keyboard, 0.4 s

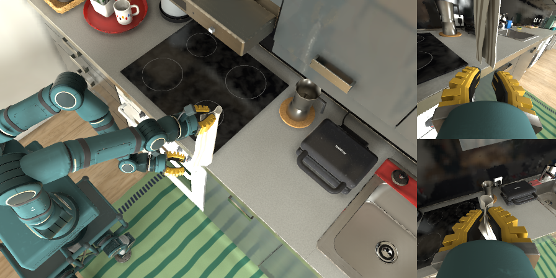R 31 943 548, 79 34 51, 54 -1 -84, 1. L -56 1273 530, 99 14 0, -1 7 -100, 23. Camera 2226, 3 89 45, 100 -3 0

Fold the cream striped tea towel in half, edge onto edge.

L> x2
